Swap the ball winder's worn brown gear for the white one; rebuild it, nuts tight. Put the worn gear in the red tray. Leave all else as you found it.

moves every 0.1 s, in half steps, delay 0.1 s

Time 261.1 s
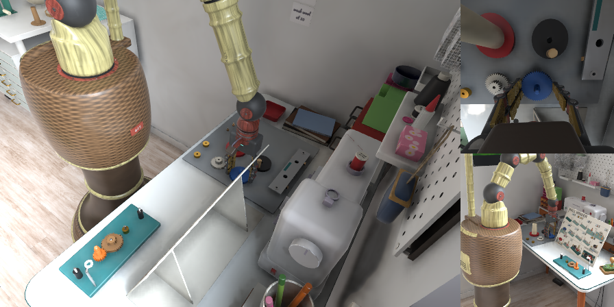C545 R525688416500600500584500446069e476528436

R497502500
R497502500
R497502500
R497502500
R497502500
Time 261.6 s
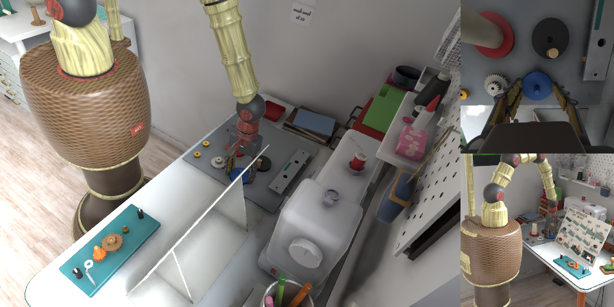C545 R525690416500600500584500446069e477529435

R497502500
R497496500
hold
hold
hold
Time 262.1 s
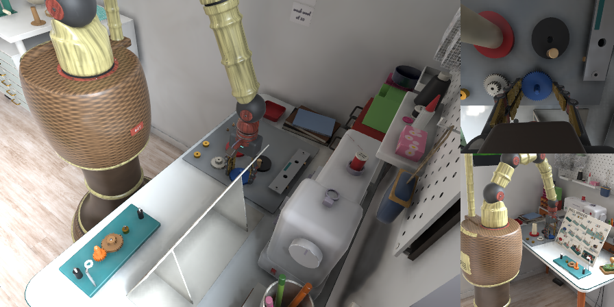C545 R525690416500600500584500446069e477529435

hold
hold
R497496500500500500517
hold
hold
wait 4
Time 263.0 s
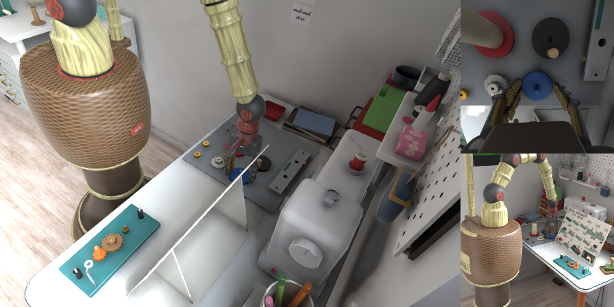C545 R525690416500600500584500446080e477529435

hold
hold
hold
R497480500
R496460498500500500460
R489432499499500498460
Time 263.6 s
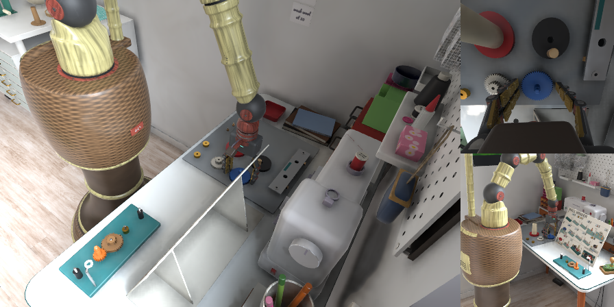C545 R525687416500600500584500446086e475526436

R474420501500500500460
R442432499
R408458496
R392478480500500500460
R395486462500500500466
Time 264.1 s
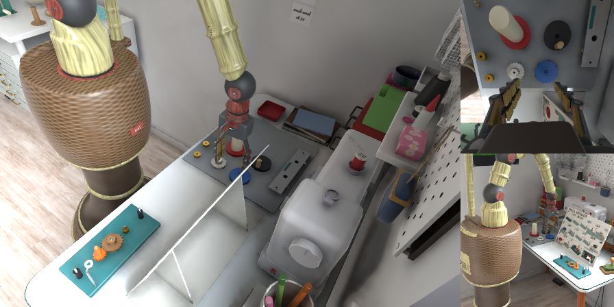C545 R510672416501600500584499446072e461511437

R404492442
R414492428
R418492420
R416490419
R416490419
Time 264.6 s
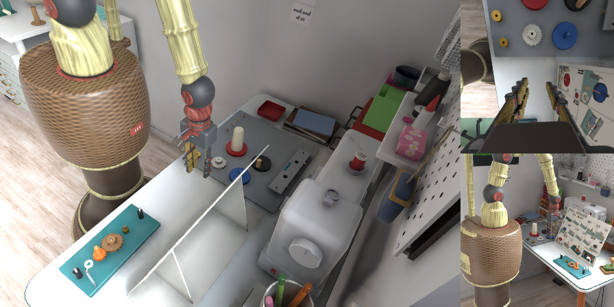C545 R486670399501600501584499446042e448507425

R418490417
R419492419
R419492419
R418492420
R416490419
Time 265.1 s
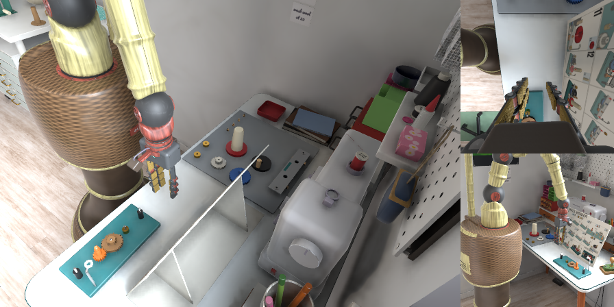C545 R465668377502600501584499446042e434506414

R418490417
R419492419
R421496420
R423504426
R443530444
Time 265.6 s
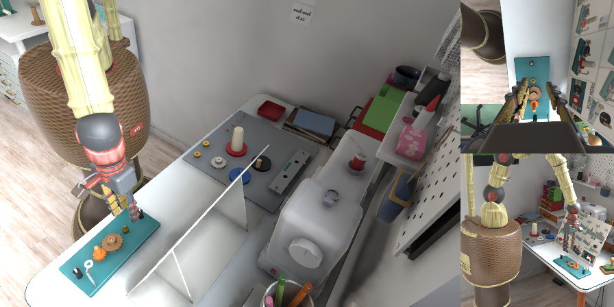C545 R443667356502600501584499446042e421508403

R465554464
R484554484
R495536497
R500516503
hold
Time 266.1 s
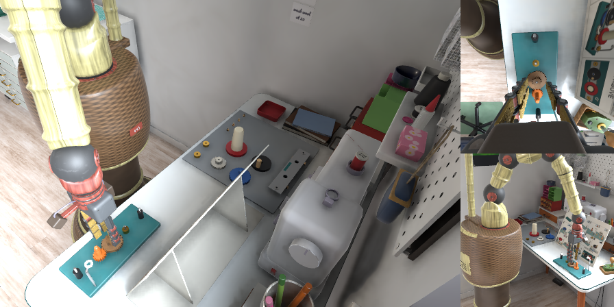C545 R436679349501600501584500446042e420517395

hold
hold
R498498501
hold
hold
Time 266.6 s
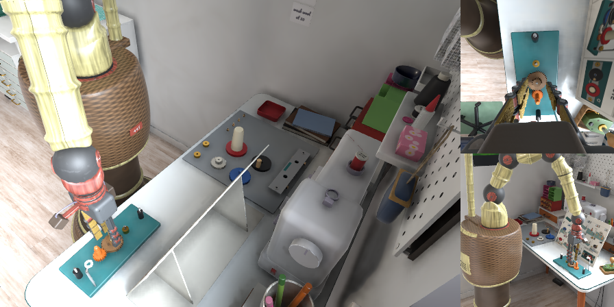C545 R436679349501600500584500446042e420517395

R499496506
hold
hold
hold
R501510502
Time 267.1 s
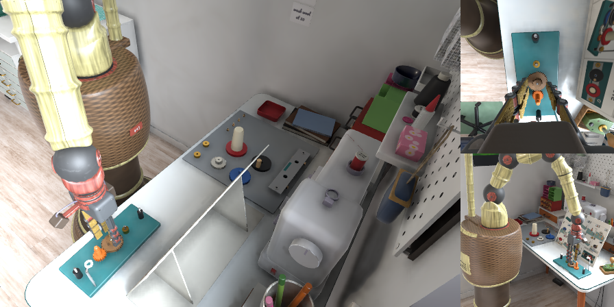C545 R436679349501600500584499446042e420517395

R501520502
R500522503
R500518503
hold
R500500503
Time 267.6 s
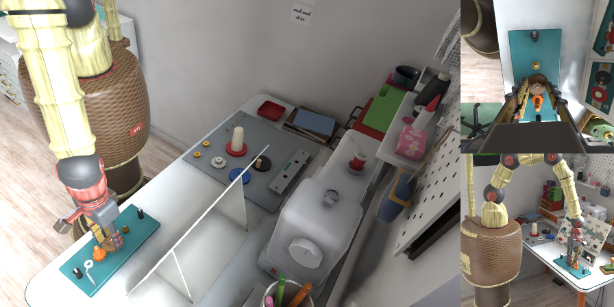C545 R437684349501600500584500446042e421521392

hold
R500496503500500500472
hold
hold
hold
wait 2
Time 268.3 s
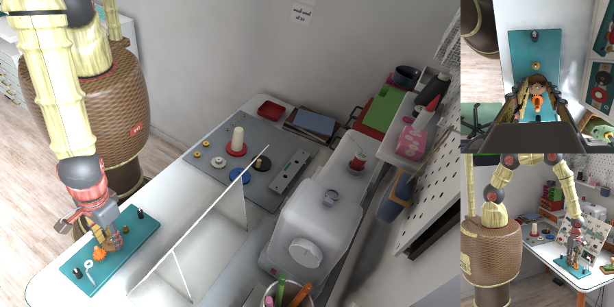C545 R437684349501600500584500446037e421521392

hold
hold
hold
hold
hold
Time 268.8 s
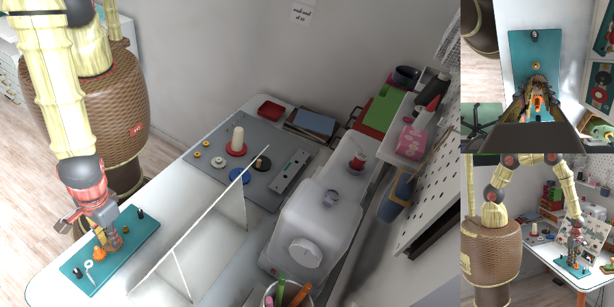C545 R437684349501600500584500446021e421521392

R498498501500500500504
hold
hold
hold
hold
hold
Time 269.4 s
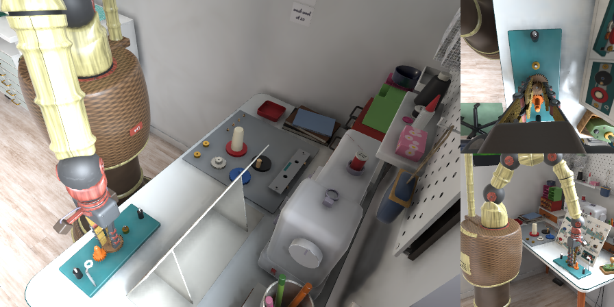C545 R437684349501600501584500446021e421521392

hold
R500482503
R500464503
R500448503
R500440503
R500424503
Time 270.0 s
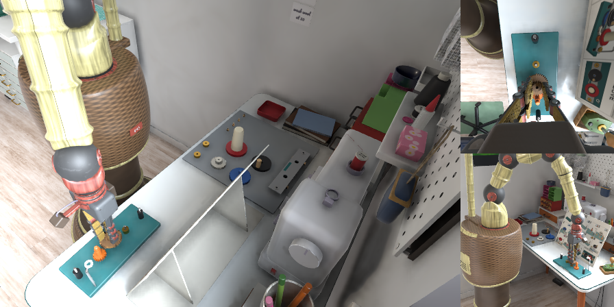C545 R437675349501600500584499446021e420514397

R502410506
R516410526
R535424549
R553456573
R563486585
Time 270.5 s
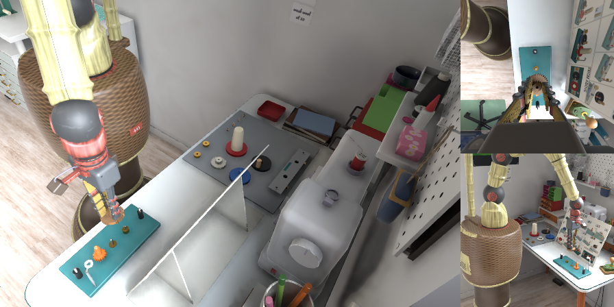C545 R444656358500600500584499446021e420500412

R567502590
R567502590
R566500591
R567500593
R567500593
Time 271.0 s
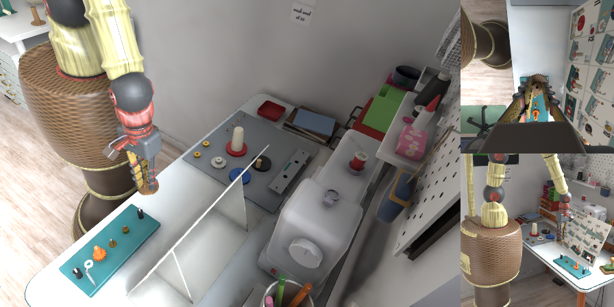C545 R462656382500600499584500446021e430497424

R567500593
R567500593
R567502593
R567502590
R567500590
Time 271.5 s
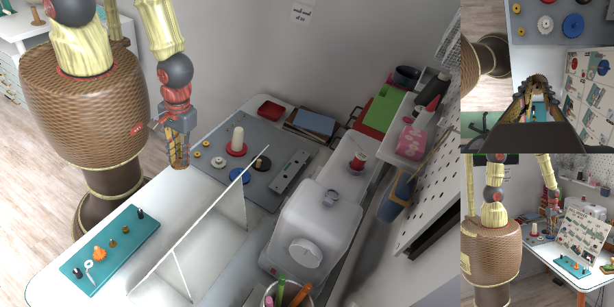C545 R480657406500600499584500446021e440496436

R567500590
R567500590
R566500591
R566500591
R564502590
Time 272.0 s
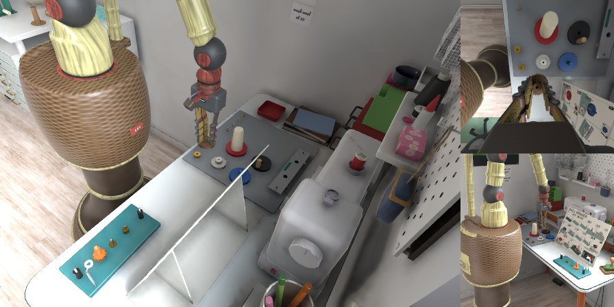C545 R499658430500600499584500446021e450498448

R566502588
R566502588
R564500590
R564500590
R566500588
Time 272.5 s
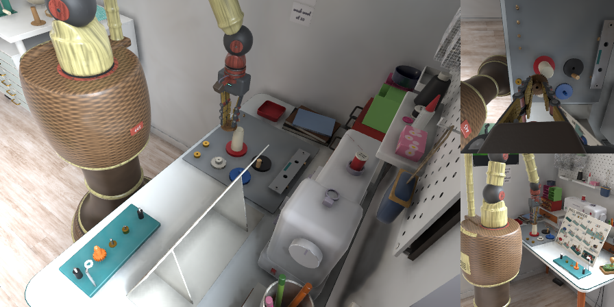C545 R517659454500600499584500446021e460502461

R564500590
R564500590
R564500590
R566502588
R566500588502500499500
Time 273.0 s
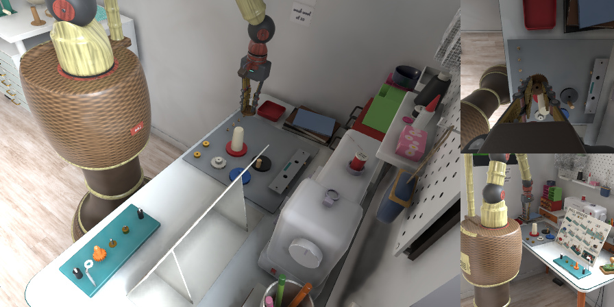C545 R535659478500600499584500446021e469508473

R564500590
R564500590
R563500588
R565500587
R562506584
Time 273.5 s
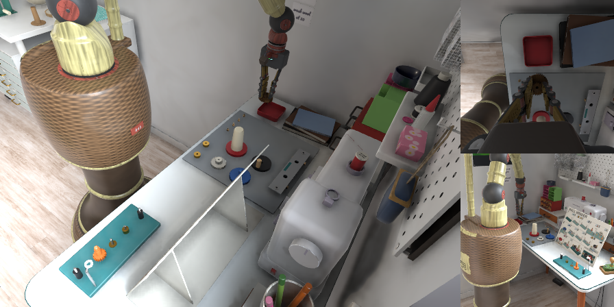C545 R553660502499600499584500446021e479518486

R551534570
R537564550
R516580526
R502576506
R496558498
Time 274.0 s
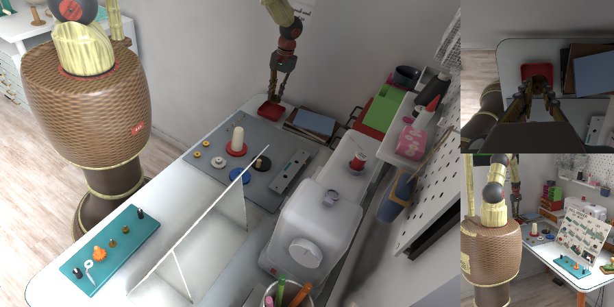C545 R562677513499600499584500446021e488535493

R495536497
R497514497
hold
hold
hold
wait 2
